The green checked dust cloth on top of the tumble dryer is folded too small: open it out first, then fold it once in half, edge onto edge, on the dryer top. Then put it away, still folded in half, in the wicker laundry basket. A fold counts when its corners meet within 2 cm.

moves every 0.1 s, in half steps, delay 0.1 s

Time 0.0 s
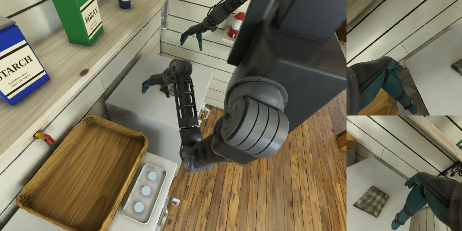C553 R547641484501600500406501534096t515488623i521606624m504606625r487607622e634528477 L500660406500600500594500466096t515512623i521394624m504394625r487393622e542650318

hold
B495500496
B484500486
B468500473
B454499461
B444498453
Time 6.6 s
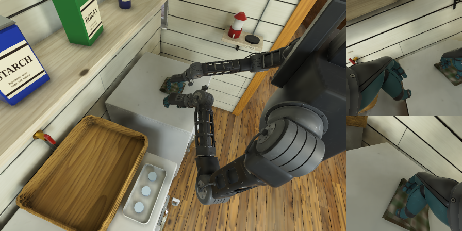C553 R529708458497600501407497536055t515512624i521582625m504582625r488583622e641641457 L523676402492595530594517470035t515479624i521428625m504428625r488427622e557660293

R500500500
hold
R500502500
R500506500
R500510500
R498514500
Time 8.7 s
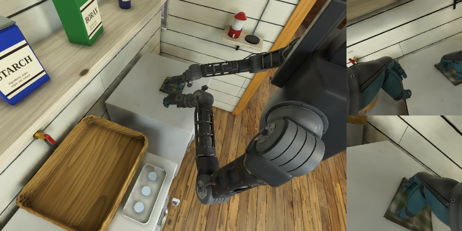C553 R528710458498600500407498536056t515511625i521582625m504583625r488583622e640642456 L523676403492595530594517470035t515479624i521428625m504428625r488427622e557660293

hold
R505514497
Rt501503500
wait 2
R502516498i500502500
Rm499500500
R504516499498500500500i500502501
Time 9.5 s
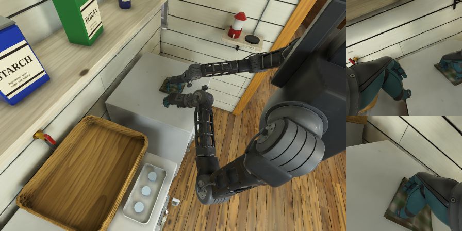C553 R528710458498600501407498536056t515512624i521583625m504583625r488583622e640642456 L523676403492595530594517470035t515479624i521428625m504428625r488427622e557660293

R505516497
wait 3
Rt501502500m501500500
hold
hold
R505516497500500498500t500506500i500497500m500495500r500495500
Rt500505500i500496499
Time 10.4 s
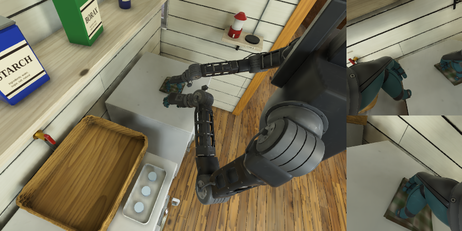C553 R528710458498600500407498536056t515511624i521582626m504583625r488583622e640642456 L523676403492595530594517470035t515479624i521428625m504428625r488427622e557660293

Rm500495500r500495500
Rt500505500i500495500m500495500r500495500
Ri500495500m500495500r500495500
Rt501500500m500495500r500495500
Ri500495500m500495500r500495500
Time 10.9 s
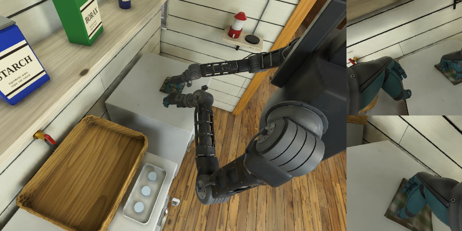C553 R528710458499600500407499536049t514512624i521576625m504576625r488574622e639642456 L523676403492595530594517470035t515479624i521428625m504428625r488427622e557660293

Ri500495500m500495500r500495500
Rm500495500r500495500
Ri500495500m500495500r500495500
Ri500495500m500495500r500494500
Ri500495500m500494500r500494500
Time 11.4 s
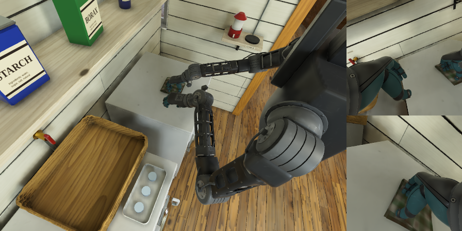C553 R527710458498600500407498536046t515511624i521571625m504571626r488567622e639642456 L523676403492595530594517470035t515479624i521428625m504428625r488427622e557660293

Ri500494500m500494500r500494500
Ri500494500m500494500r500494500
Ri500494500m500494499r500494500
Ri500493499m500494499r500494500
Ri500493499m500494499r500494500
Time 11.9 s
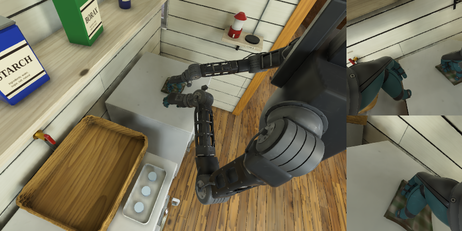C553 R527710458498600500407498536041t515509624i521566626m504565626r488557622e639642456 L523676403492595530594517470035t515479624i521428625m504428625r488427622e557660293

Ri500497499m500495500r500494500
Rm500495500r500494500
Rm500495500r500494499
Rt500507500m500499500r500503500
Rt501520498i500492498m500496498r500507500
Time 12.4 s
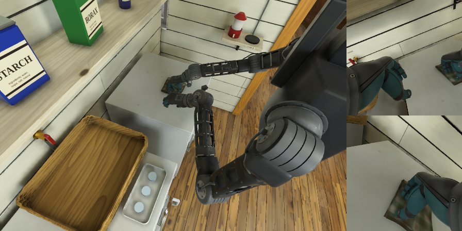C553 R527710458498600500407498536037t515509624i521563625m504560626r487548622e639642456 L523676403492595530594517470035t515479624i521428625m504428625r488427622e557660293

Rt502534494i500485495m500492496
Rt504542489i499481493m501488495r500502500
Rt504536489i499484494m501488496r500498500
Ri499490496m501489497r500495500
Rt502515494i499488496m500491499r500496500
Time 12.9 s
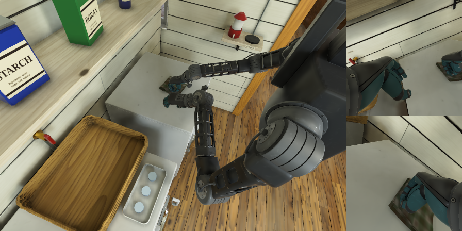C553 R528711458499600500407499536000t516541619i520549621m505549621r488553621e639642456 L523676402492595530594517470035t515479624i521428625m504428625r488427622e557660293

Rt503517493i500486495m500493499r500495500
Rt503519492i501484494m500493498
Rt504521491i502483494m501493498
Rt504523490i500482493m501493498
Rt504524489i498482492r500499500
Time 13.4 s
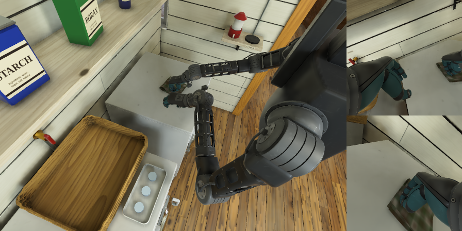C553 R528710458498600501407498536000t515539621i520546624m504543622r487547622e639642456 L523676403492595530594517470035t515479624i521428625m504428625r488427622e557660293

Rt504525489i498482491m501494497
Rt504526488i498482490
Rt504527487
hold
R500500498500500500500
hold
